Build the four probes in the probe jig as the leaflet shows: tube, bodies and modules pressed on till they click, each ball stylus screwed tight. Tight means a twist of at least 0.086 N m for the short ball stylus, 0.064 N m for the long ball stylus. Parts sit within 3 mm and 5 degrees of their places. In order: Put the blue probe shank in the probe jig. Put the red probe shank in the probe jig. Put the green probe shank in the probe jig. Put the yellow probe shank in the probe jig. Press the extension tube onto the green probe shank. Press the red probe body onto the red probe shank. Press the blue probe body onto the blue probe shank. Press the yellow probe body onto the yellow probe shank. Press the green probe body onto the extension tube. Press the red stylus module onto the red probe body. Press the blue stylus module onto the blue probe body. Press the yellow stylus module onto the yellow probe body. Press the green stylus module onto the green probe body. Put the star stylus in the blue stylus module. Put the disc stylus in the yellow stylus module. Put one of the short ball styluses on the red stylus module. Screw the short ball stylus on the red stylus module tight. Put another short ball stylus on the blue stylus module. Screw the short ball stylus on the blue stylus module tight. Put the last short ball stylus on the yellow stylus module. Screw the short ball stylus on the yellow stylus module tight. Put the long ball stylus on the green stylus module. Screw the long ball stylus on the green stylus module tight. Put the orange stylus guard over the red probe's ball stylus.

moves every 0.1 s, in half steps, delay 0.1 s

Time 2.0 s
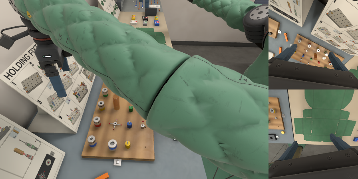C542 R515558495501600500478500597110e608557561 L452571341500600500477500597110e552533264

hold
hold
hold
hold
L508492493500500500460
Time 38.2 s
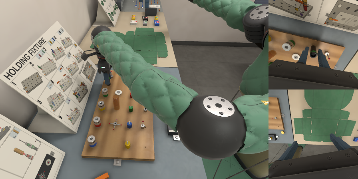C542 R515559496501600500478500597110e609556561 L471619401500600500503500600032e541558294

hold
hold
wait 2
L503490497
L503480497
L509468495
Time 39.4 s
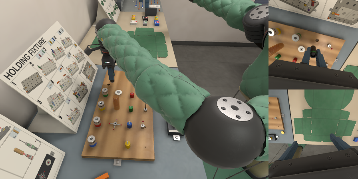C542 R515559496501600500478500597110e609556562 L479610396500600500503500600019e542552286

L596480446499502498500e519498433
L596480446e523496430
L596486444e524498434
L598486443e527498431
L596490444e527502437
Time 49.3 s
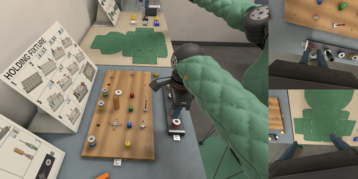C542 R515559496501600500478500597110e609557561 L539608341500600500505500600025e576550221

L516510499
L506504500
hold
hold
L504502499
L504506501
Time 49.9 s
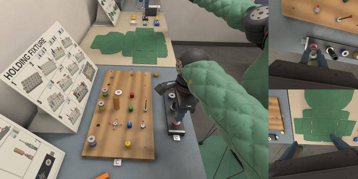C542 R515559496501600500478500597110e609557561 L542610341500600500505500600025e577552220

L504508501
L502508499
L502514499
L502518499
L504518499
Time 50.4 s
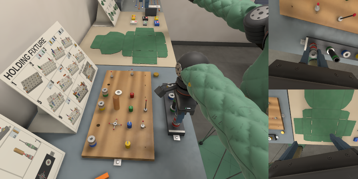C542 R515559496501600500478500597110e609557561 L543613341500600500505500600025e577554220

L504520499
L502520499
hold
L502514499
L504508499
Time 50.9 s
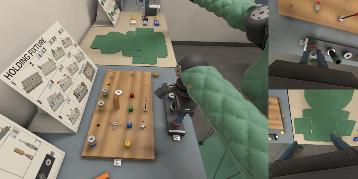C542 R515559496500600500478500597110e608557561 L543614341500600500505500600025e576555220

L504506499e495500506
hold
hold
hold
L504506499500500500513
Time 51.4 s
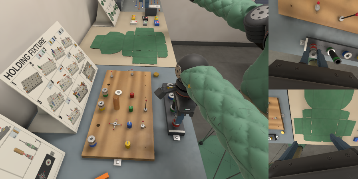C542 R515559496501600500478500597110e609556562 L543614341500600500505500600025e577554220

hold
hold
L502506499
L502496499
L504486499
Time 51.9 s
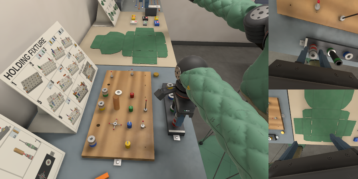C542 R515559496501600500478500597110e609556562 L542616342500600500505500600038e576555220

L504474499
L501460498
L497452497
L479456492
L456466486
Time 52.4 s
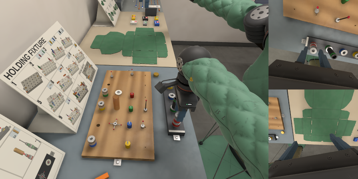C542 R515559496501600500478500597110e609556562 L542607341500600500505500600038e577551220

L431478479
L413486474e490496509
L403490469e488496514
Re486512496 L401494470e484504517
L401498470e479510521
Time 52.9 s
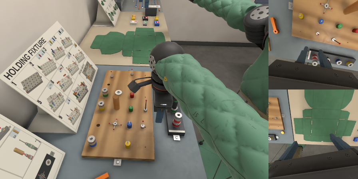C542 R515559496501600500478500597110e609556562 L521603335501600500505500600038e576549221

L401500470501500502500e478506523
L403504469
L401506470
L401508472
L403512471e469512537
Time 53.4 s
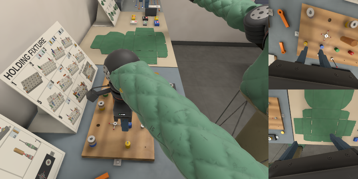C542 R515559496501600500478500597110e609556562 L493604328501600500505500600038e571550226

L408516472e467510542
L417516473
L431520479
L447520483
L470518490
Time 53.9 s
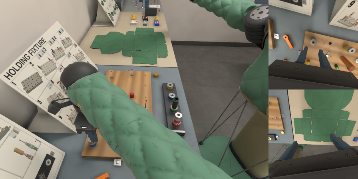C542 R515559496501600500478500597110e609556562 L471609321501600500505500600038e565553234

L488512493
L497506497
hold
hold
hold
hold
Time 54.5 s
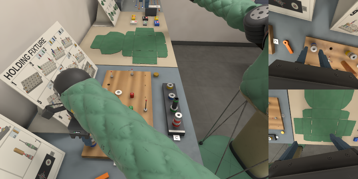C542 R515559496501600500478500597110e609556562 L468612320500600500505500600038e563555236

L502506499
L502516499
L502528501
L502534501e488516516
Re484512496 L502528501
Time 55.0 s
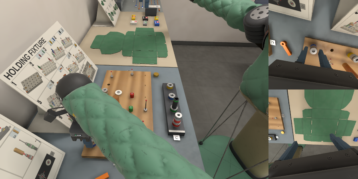C542 R515559496501600500478500597110e609556562 L468617321500600500505500600038e563557237

L500514500
L502504499
hold
hold
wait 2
L502496499500500500463
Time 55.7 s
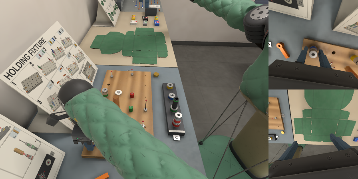C542 R515559496501600500478500597110e609556562 L468621321500600500505500600038e563558237

hold
hold
hold
L504496499
L504486499
L504472499
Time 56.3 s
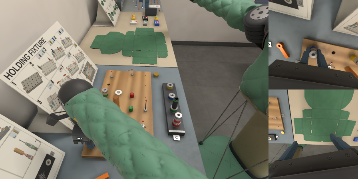C542 R515559496501600500478500597110e609556562 L468620321500600500505500600025e563558237

L514460506
L531454518
L552454534
L571454549
L585456558e497484505
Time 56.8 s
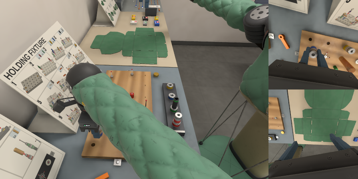C542 R515559496501600500478500597110e609556562 L475610326500600500505500600025e564554236

L590460561e497484505
L590466561e496486507
L590470562e491490513
L591474564e489488518
L591476564501498498500e487486521
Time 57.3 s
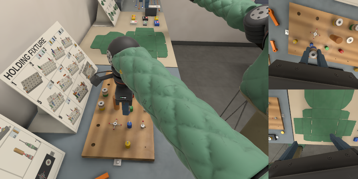C542 R515559496501600500478500597110e609556562 L498602343499600500505500600025e565549235

L595480565
L595482565
L593488566500500500500
L593494566
L593502566e473500542
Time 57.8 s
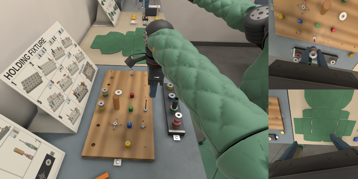C542 R515559496501600500478500597110e608557561 L522598360500600500504500600025e562545240

L593512564e473500542
L581526555500498500500
L566538545
L542542527
L523540514
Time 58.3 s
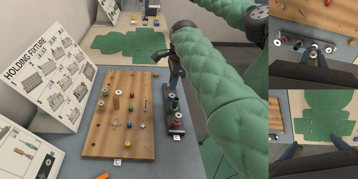C542 R515559496501600500478500597110e609556562 L542605375499600499503501600025e556546249

L509528503
L504512501
L504502499
hold
hold
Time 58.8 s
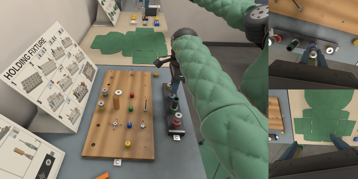C542 R515559496501600500478500597110e609556562 L544610376500600500503500600025e555550251

hold
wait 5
L502502499
L500506500
L502508499
L501510498
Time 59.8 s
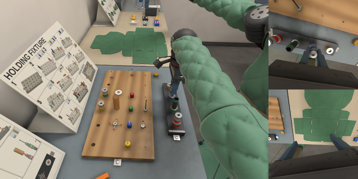C542 R515559496501600500478500597110e609556562 L544611376500600500503500600025e555551251

L503514497
L504516499
L504518499
L502522499
L502522499
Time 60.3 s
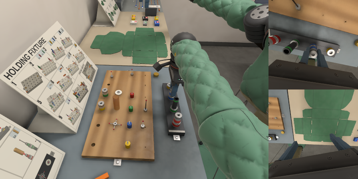C542 R515558496500600500478500597110e609556562 L544614376499600500503500600025e555553251

hold
L502514499
L502508499
hold
hold
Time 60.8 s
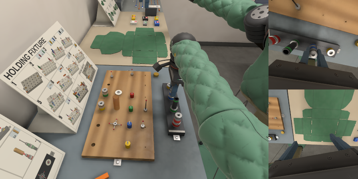C542 R515559496501600500478500597110e608556561 L544614376500600500503500600025e555553251

hold
L504508499502500499513
hold
hold
L502506499500500500500
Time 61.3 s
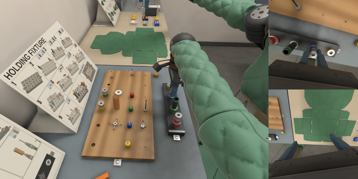C542 R515559496501600500478500597110e609556561 L544614376500600500503500600032e555553251

L501494498
L503480497
L504466499e499482502
L502452499e499470504
L489450497
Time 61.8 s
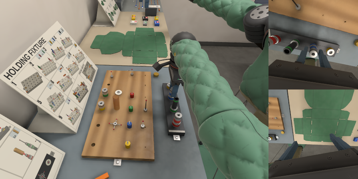C542 R515558496501600500478500597110e609556562 L544612376500600500503500600038e555552251

L468458491
L441466485
L418474479
L406480479
L401486478
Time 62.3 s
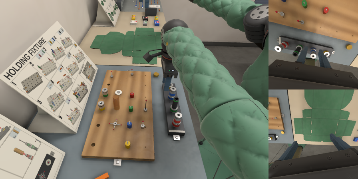C542 R515559496501600500478500597110e609556561 L532603374500600500503500600038e556547250

L399490477e492502515
L401494478e491502517
L399496477e488504522
L397500477
L397504477
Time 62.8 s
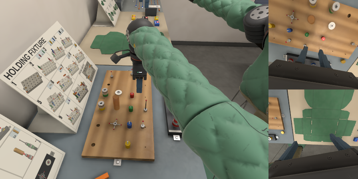C542 R515559496501600500478500597110e609556562 L505601368501600500503500600038e555547252

L399510478
L403518477e479520540
Re486510496 L410524479e479516542
L426528483
L446534487
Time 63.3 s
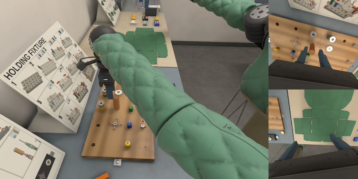C542 R515558496501600500478500597110e609555562 L478605363501600500503500600038e551550258

L466530492
L486524494
L497512497
hold
hold
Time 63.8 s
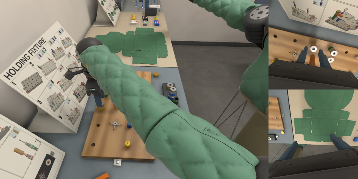C542 R515559496501600500478500597110e609556562 L470612361500600500503500600038e550554262

hold
hold
L502506499
L502516499
L502528499
L502534499
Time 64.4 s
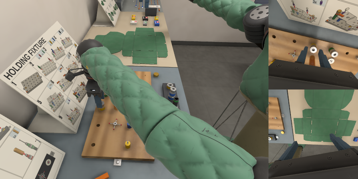C542 R515559496501600500478500597110e609556562 L469614361500600500503500600038e550555262

L502528499
L502516499
L502504499e493504517
hold
hold
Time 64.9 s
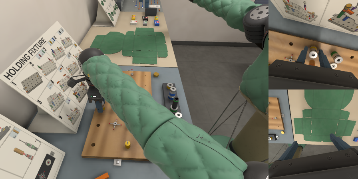C542 R515559496501600500478500597110e609556562 L469621361500600500503500600038e549559262

hold
L501496498500500500463
hold
hold
hold
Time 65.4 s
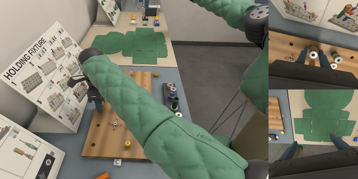C542 R515559496501600500478500597110e609556562 L469621361500600500503500600028e549558262

hold
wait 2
L504486499
L504470499
L506446500
L513426502
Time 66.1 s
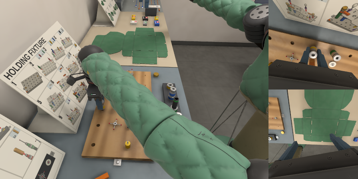C542 R515559496501600500478500597110e609556562 L469617361500600500503500600025e549557262

L531412512e497460511
L550410518e502454506
L567422528
L581438534
L593456538500502500500
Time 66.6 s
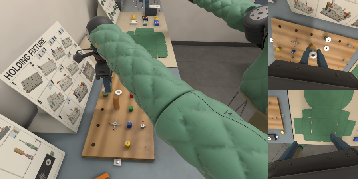C542 R515559496501600500478500597110e609557562 L481597366500600500503500600025e551546260

L598472541e499488504
L601486542e498490507
L603494544e495494512
L603504542
L601510542
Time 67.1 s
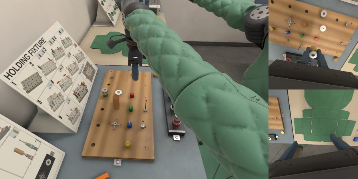C542 R515559496501600500478500597110e609556562 L506592377499600500504500600025e552541259

L601518542501502498500
L601524542e487510527
L600530541
L595536538
L581542534
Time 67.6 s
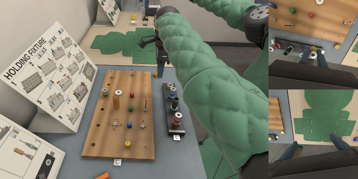C542 R515559496501600500478500597110e609556562 L532598388500600500505500600025e550542262

L564544526
L545540518
L530534510
L514522504
L506508500
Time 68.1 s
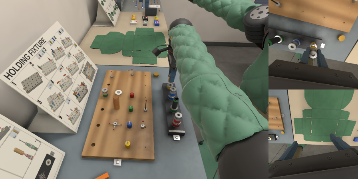C542 R515559496501600500478500597110e608556561 L545609394500600500505500600025e548548267

L504500499
hold
hold
hold
L499500498
L499506498
